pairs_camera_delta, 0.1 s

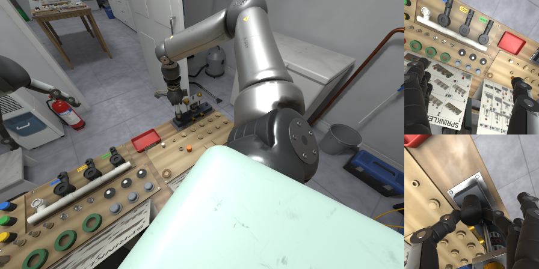R -126 -118 779, 0 62 79, -20 -77 61, 29, tips 0 -25 144, 23 78 145, 0 22 146, -23 78 145. L -387 -38 358, 0 62 79, 54 -66 52, 126, tips 0 76 145, 23 -74 147, 0 -74 147, -23 -74 147. Camera 622, 0 -62 -79

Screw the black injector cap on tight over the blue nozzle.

R: position x=+0 y=-1 z=+0 rotation rx=+0.0 ry=+0.6 rz=+0.8 grip=-15 thumb thumb_x=+0 thumb_y=+12 thumb_z=-3 index index_x=+0 index_y=+0 index_z=+0 middle middle_x=+0 middle_y=-15 middle_z=-5 ring ring_x=+0 ring_y=+0 ring_z=+0 | L: position x=+0 y=+0 z=+0
